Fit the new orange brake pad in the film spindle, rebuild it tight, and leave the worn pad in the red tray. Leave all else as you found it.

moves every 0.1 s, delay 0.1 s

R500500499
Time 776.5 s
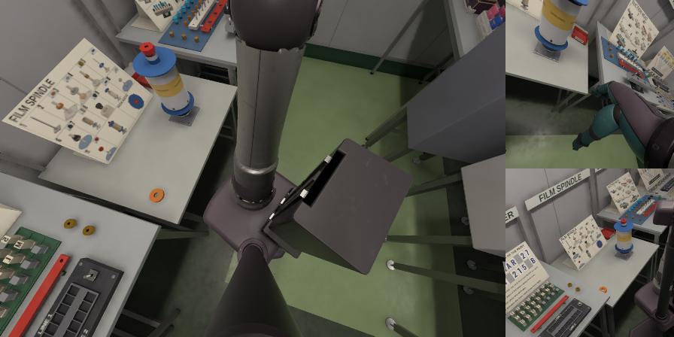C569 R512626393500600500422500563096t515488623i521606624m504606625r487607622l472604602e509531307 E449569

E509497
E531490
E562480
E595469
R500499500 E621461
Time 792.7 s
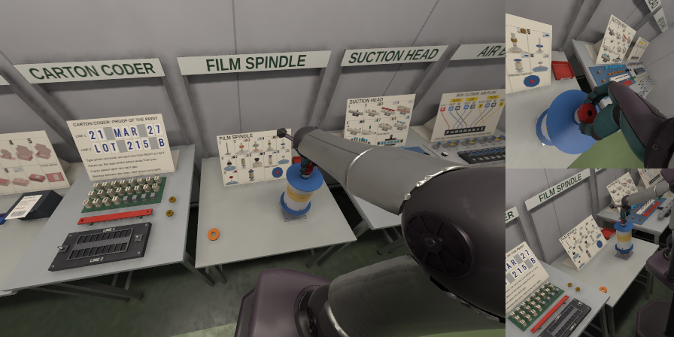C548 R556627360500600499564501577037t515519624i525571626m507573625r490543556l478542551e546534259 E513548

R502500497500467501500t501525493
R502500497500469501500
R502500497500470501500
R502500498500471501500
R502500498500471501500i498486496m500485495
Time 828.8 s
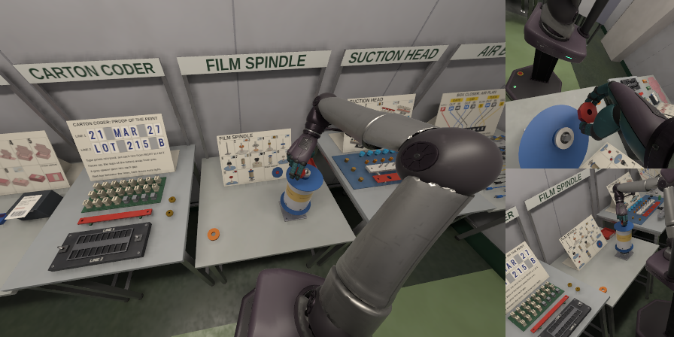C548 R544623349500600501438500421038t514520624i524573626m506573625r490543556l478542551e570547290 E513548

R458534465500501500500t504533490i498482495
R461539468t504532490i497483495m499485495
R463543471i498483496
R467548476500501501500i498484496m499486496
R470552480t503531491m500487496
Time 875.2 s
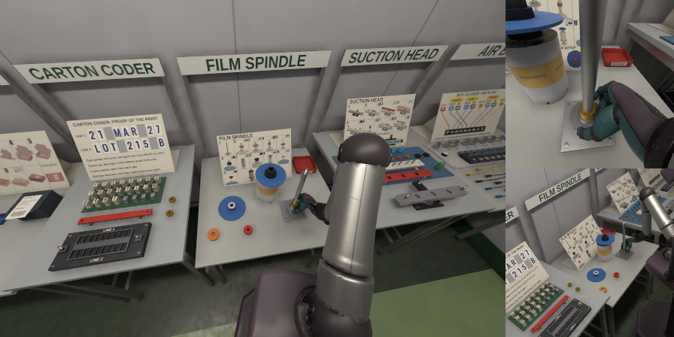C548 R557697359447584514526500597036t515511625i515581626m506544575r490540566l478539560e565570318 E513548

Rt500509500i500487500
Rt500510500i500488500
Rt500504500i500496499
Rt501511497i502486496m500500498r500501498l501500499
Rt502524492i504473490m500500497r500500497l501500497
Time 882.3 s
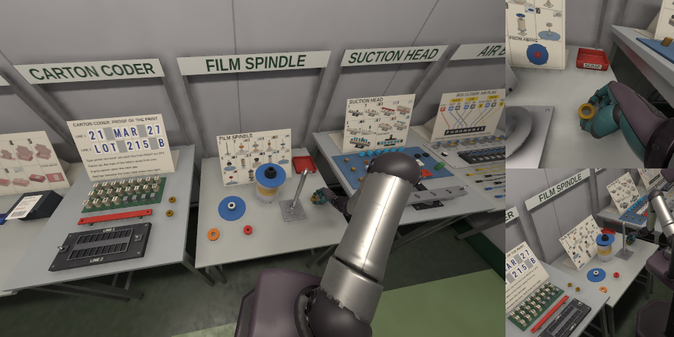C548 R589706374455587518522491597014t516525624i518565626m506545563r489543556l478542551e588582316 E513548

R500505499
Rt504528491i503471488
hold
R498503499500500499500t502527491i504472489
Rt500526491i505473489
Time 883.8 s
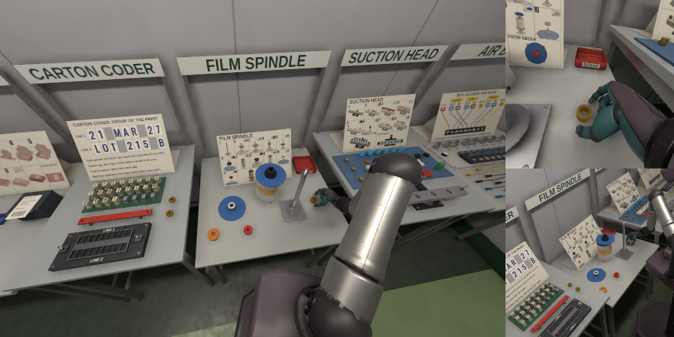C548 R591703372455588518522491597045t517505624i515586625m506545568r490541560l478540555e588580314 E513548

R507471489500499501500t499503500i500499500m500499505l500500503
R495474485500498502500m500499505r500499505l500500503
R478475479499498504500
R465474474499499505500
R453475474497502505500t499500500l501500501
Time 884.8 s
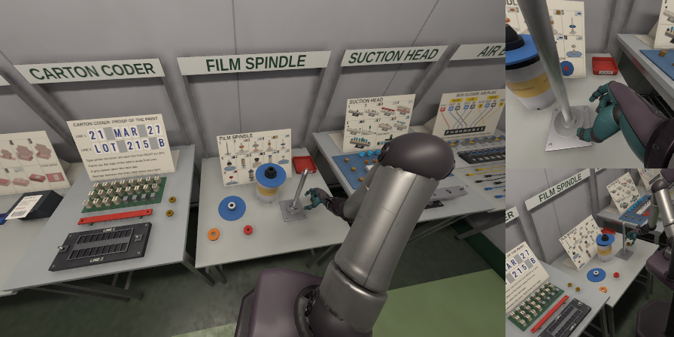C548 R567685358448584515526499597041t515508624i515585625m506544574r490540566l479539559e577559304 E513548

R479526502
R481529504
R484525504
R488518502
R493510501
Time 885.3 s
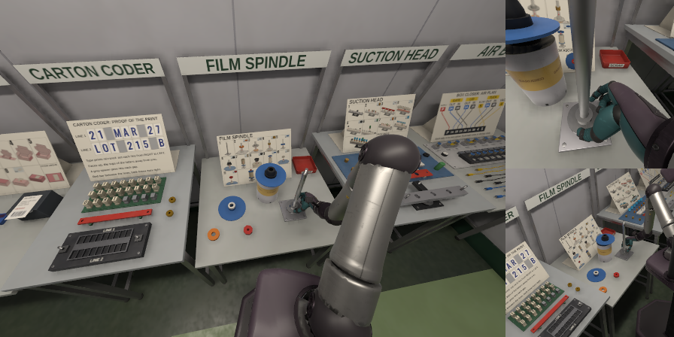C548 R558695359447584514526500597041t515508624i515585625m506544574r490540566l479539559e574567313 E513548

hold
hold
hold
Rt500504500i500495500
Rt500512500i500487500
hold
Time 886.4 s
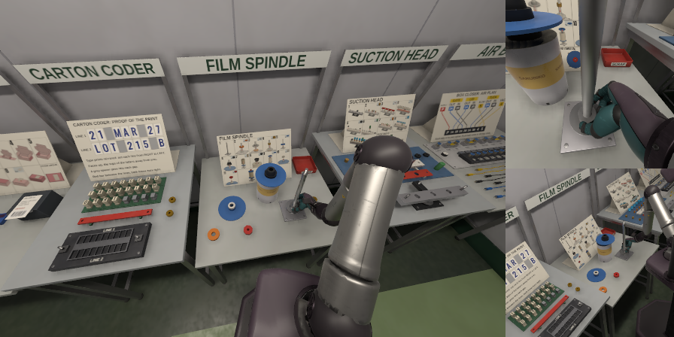C548 R557697360448584514526500596021t515521625i515572626m506544574r490540566l479539559e573569315 E513548

Rt503532488i505465486l501500497
Ri504467487m500500497r500500497
Rt504533488i504466486m500500497r500500497l501501498
R500499499i500465486m500500497r500500497l500500498
Rt507532489m500500497r500500497l500500498
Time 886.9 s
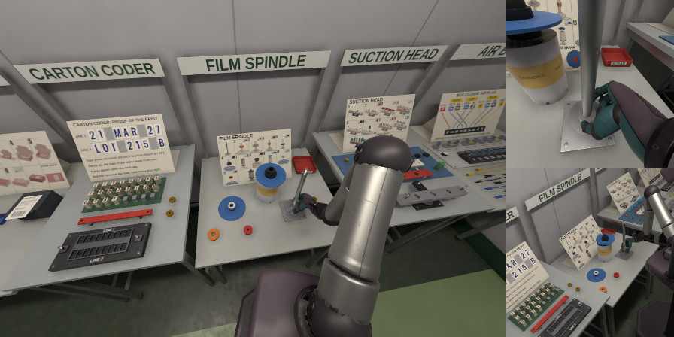C548 R557697360448584514526500596019t512523624i518570625m506544570r490540562l479540556e573569315 E513548

Rm500500497r500500497l500500498
hold
Rt506533488i504466486m500500497r500501497l500501498
R500498499
R500490499
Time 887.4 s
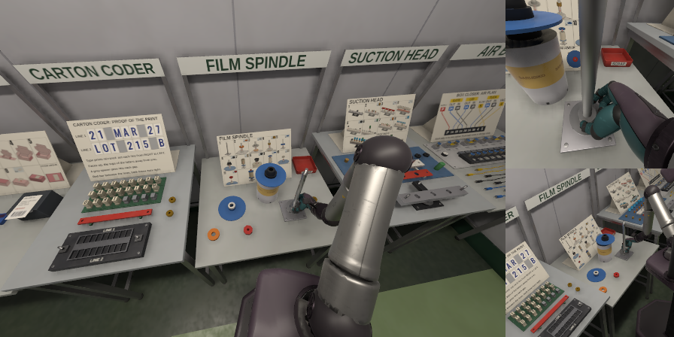C548 R557697360448584514526500597019t515522624i515570625m507544565r490540558l478540553e573569315 E513548

R501479499m500501498r500501499l500501499
R500464499
R500451499
R500443499r500502499
R501440498
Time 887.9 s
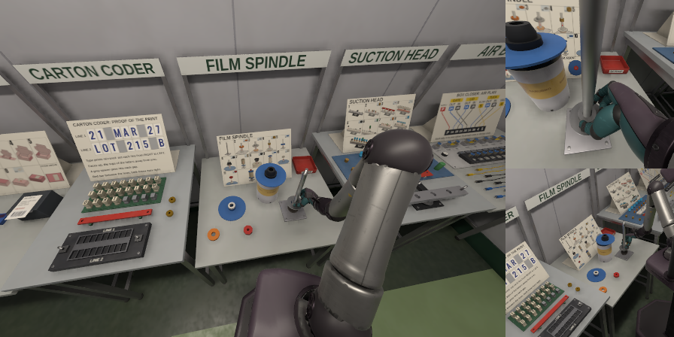C548 R557684360448584515526500596020t516522624i514570625m507545563r490541557l478541551e571560307 E513548

R501440498
R501440498
R500440499
R500440499t502533488
R500440499
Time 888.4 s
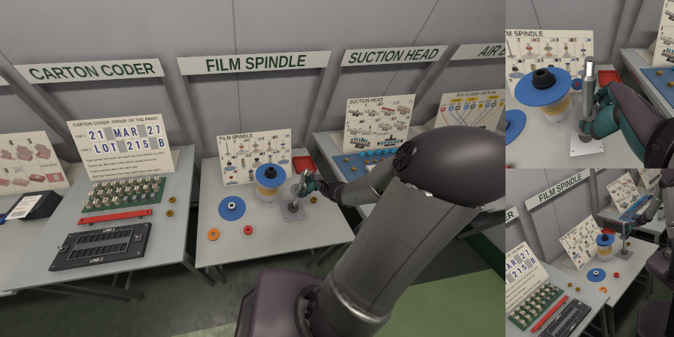C548 R557658360448584515526500596020t516523624i514570625m507545563r490543556l478541551e563542284 E513548

R501440498
R501440499
R501440499
R501442498
R501446499
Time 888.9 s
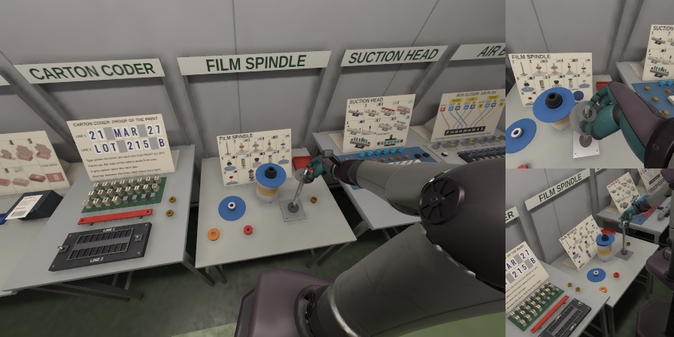C548 R557631360448584515526499596020t515523624i514570625m507545563r490543556l478541551e553535263 E513548

R506456499
R513467501499499501500
R528483503
R542497507500498500500
R549515510500497500500
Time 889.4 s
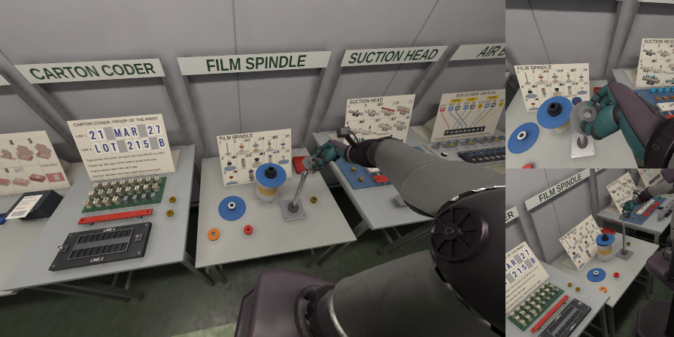C548 R563616361447584513526501597020t514523624i514570625m507545563r490543556l478541551e549534256 E513548

R549529512
R540542514
R529550515501499500500
R517556516
R508558516
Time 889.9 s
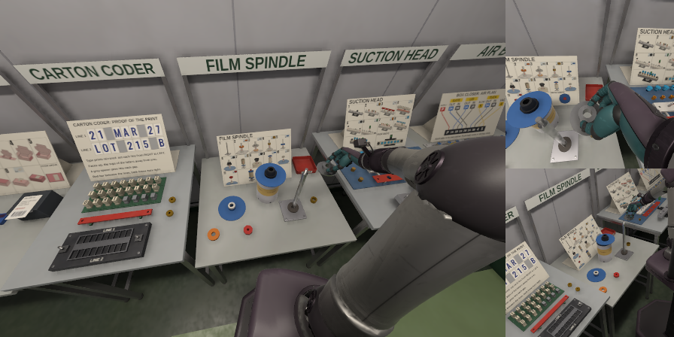C548 R581632367447584512522500597020t514523624i514570625m507545563r490543556l478541551e561538274 E513548

R501559517
R497559518
R494559520
R493558522
R493556526
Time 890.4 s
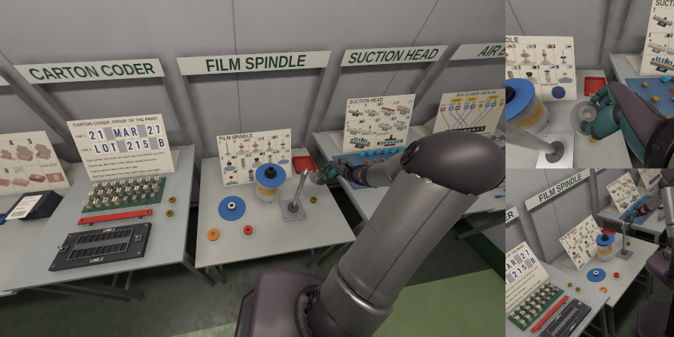C548 R581659376447584512522500598020t514523624i514570625m507545563r490543556l478541551e574549291 E513548

R494554530
R495552533
R497552534500500500500e513547538
R499553531e511550536
R500554526e511551531
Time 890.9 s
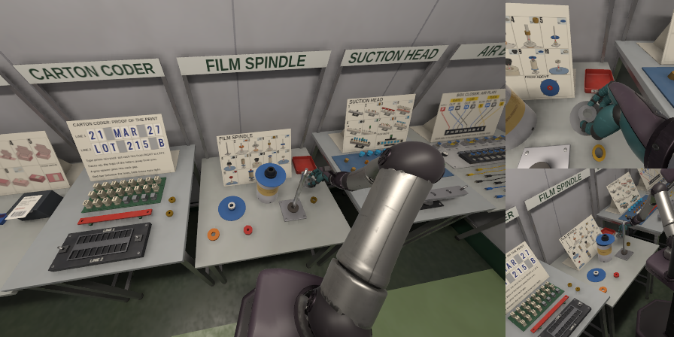C548 R579684390446584511522501598020t514523624i514570625m507545563r490543556l478541551e584568308 E513548

R501550516e511545523
R500543508
R500530503
R500518500
R500508500
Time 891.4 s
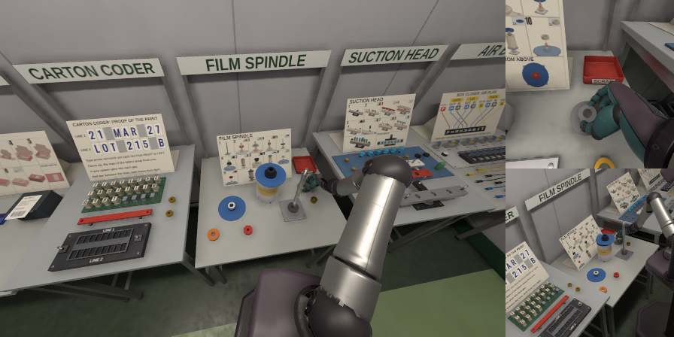C548 R580704395447584511522501598020t514523624i514570625m507545563r490543556l478541551e588587318 E513548

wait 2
R500499499t503527492i505472490
Rt501511498i502489498
Rt500499500i500501500
R501497499t500497500i499503500
R505491498t500496500i499505500
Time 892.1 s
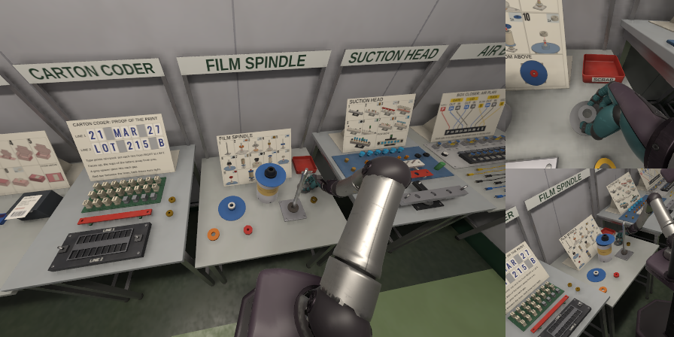C548 R580706396447584512522500598023t514520624i515571625m507545563r490543556l478541551e589589319 E513548

R510483497t501486500i500514500m500499505r500498503l500499503
R517474495i501512500m500499506r500498507
R520468493t501492500i501508500m500500506r500500505
R519472489500501500500t500499500m500500506r500499503l501498503
R514481483499503500500m500500505r500500502l501498503
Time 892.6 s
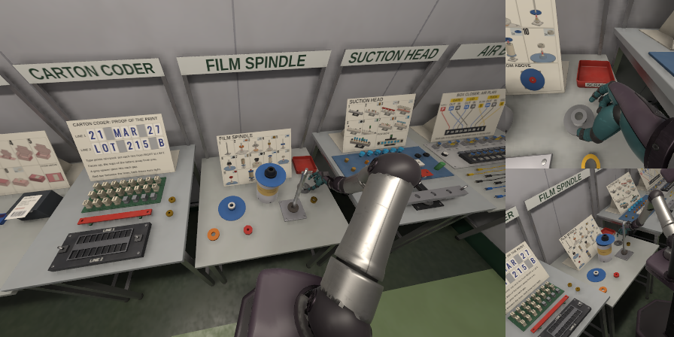C548 R586696394447584512522500597042t515507624i515585625m507544569r490541562l478540554e589583316 E513548

R508495470499506499500i500499500l501499503
R504505459499507499500t500501500m500500502r500500502e508486484
R506510454500505500500r500500502l500500502
R511511458501502500500
R513512467r500500502
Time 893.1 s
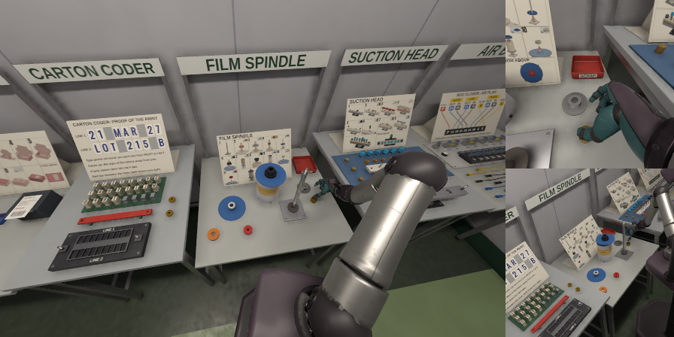C548 R590695379449584515530501595040t515509624i515584626m507544574r490541565l479539558e592575309 E513548

R510514478501498501500l500500501
R500519489
R491523498
R488521502
R490515503
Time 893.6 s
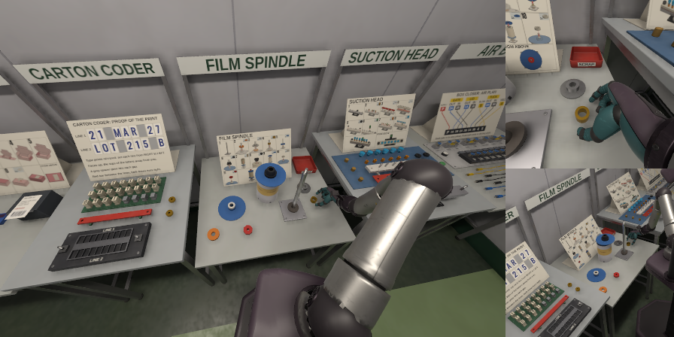C548 R591704373448584516528500596040t515509624i515584626m507544574r490541566l478539559e597580308 E513548

R494508501
hold
hold
hold
Rt500506500i500495500
Rt500512500i500488500
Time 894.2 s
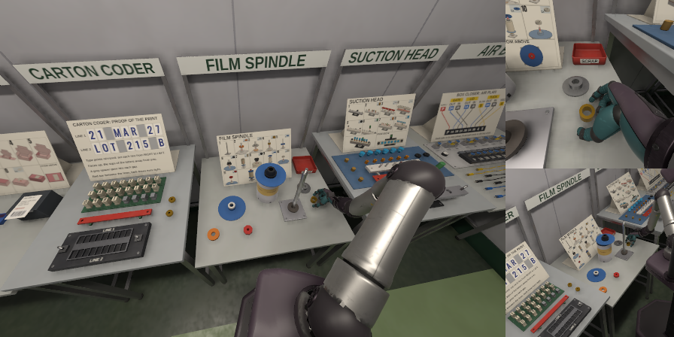C548 R589707373448584516528500596039t515509624i515584626m507544574r490541566l478539559e598583310 E513548

Ri500488500
Rt500510500i500488500
Rt500509500i500487500
Rt501509500i501487500
Rt500507500i500500499
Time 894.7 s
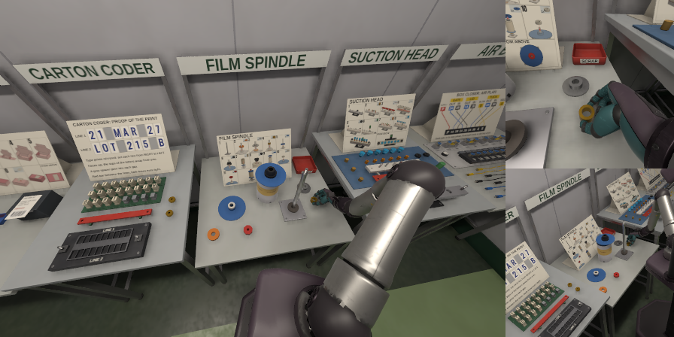C548 R589707373448584516528500596017t515524625i515567626m507544574r490541566l478539559e598583310 E513548

Rt501506498i501492497m500500499r500500499l501501499
Rt501513496i502485495m500500497r500500497l501501498
Rt502517494i504477492l501500497
Rt502518495i504479493m500500497r500500497l501500497
Rt502520494m500500497r500500497
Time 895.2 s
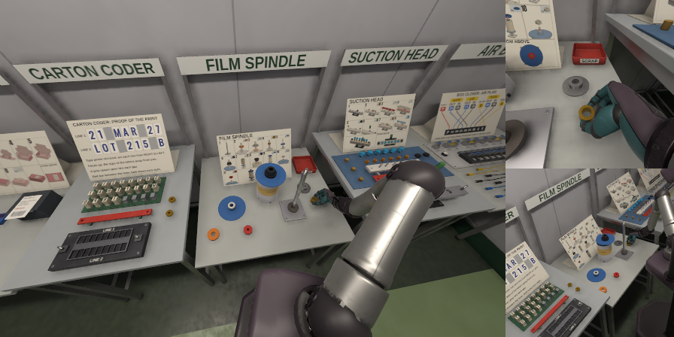C548 R589707373448584515528500596015t515524624i516565625m507544571r490541564l479539557e598583310 E513548

Rm500500497l500500498
Rm500500497r500500497l500500498
hold
Rm500500497r499500497l500501498
R500498499
R500490499t503520495m500500497r500501497l500501498
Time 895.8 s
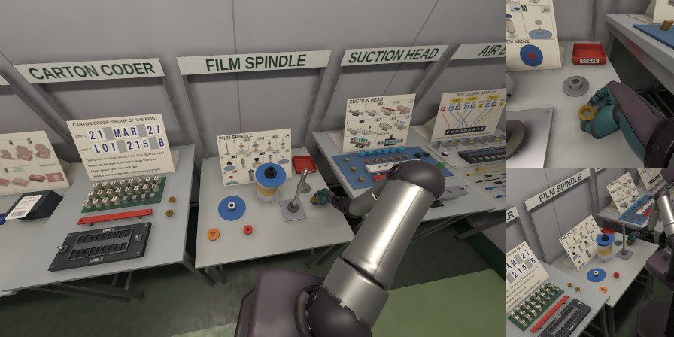C548 R589707373448584516528500596015t515524624i516565625m507544567r490541559l479540554e598583310 E513548

R499481501
R496475509
R491473520500499500500i502480494m500501498r499501499l500501499
R485477535500497500500
R481483546500496500500
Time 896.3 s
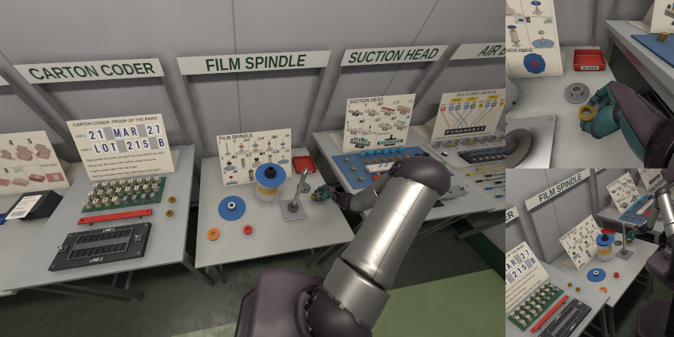C548 R588699376448584515528500596015t515524624i516565625m507544564r490542557l479541551e594578309 E513548

R480493547500495500500
R483501540500496499500
R489508525
R495510512
R498508503500500500500
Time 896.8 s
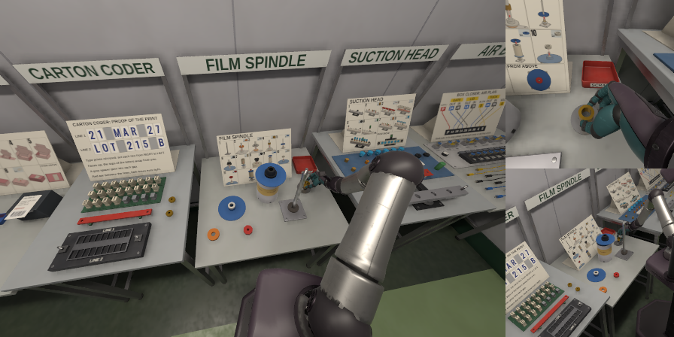C548 R580697394447584512522500598015t515524624i516565626m507545562r490542556l478541551e588581316 E513548

hold
R500501499
hold
hold
R501502500501500500500
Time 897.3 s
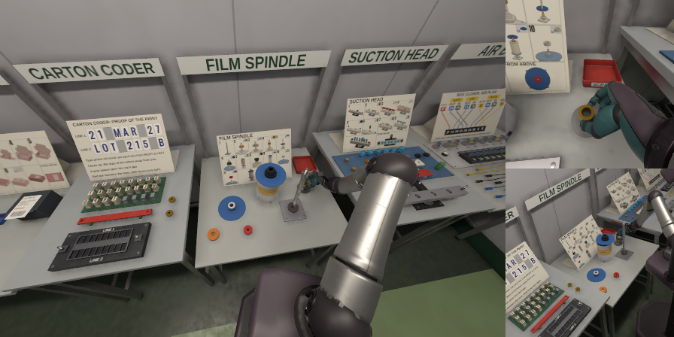C548 R580699395447584512522500598015t515524624i516565626m507545562r490542556l478541551e588583317 E513548

R502505501502500501500
R502507501
R501505500
R500503499
hold
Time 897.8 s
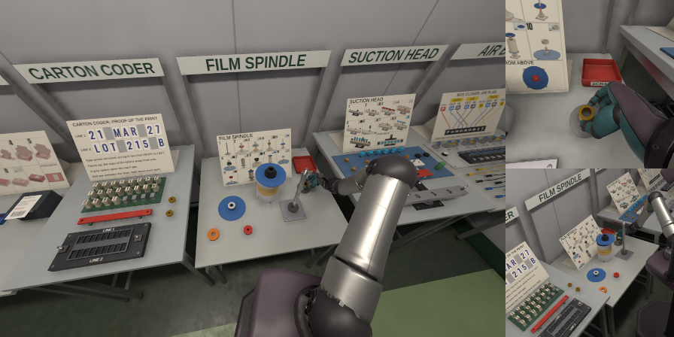C548 R580702396446583513522499598015t515524624i516565626m507545562r490542556l478541551e590586317 E513548

hold
hold
Rt503515496i502485495r500501500
R500498499t501505499i500495499
Rt500499500i500501500r500499500
R502496499t499497500i500503500r500499500
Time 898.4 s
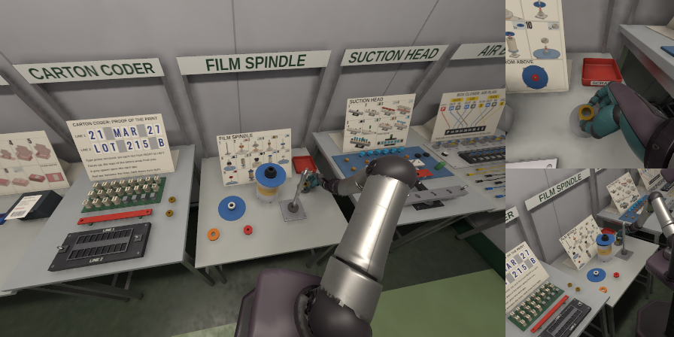C548 R580702396446583513522499598016t516524624i516565626m507545562r490543556l478541551e590586317 E513548

R506490498t500495500i501505500
R511482497t500484500i501519499m500499505r500500503l500500503
R517474495t500477500i500524500m500498507r500499504l500499503
R519468493t500484500i499519499m500499509r500499507l501498506
R515471488t500493500i499508500l500499503e495478490
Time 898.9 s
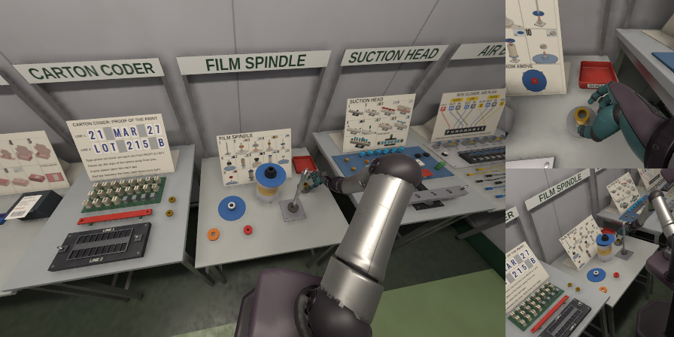C548 R584697395447583513522499598040t515509625i516583626m507544566r490541559l478541553e590582315 E513548

R506477481m499500505r500500504l500500503
R493484469499499501500t500501500r500500502l500500502
R482488457499498502500r500500502
R472491449499497502500
R465494447500495500500l501500501
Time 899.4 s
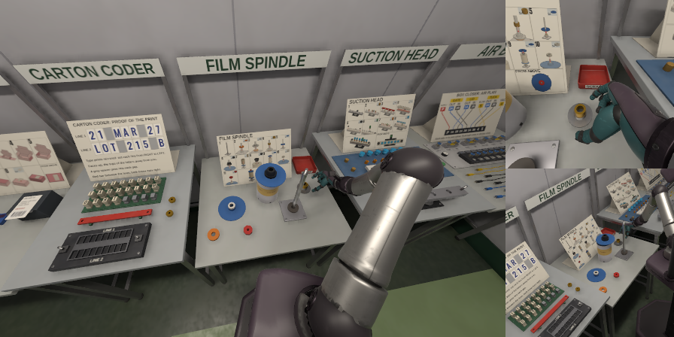C548 R585687385446583512521500598050t515502624i515592626m506543574r490540565l478540558e588572309 E513548

R460500448500493499500
R459506452500492498500e494489492
R462514461499492499500l500499501
R467521472499494499500
R473527485
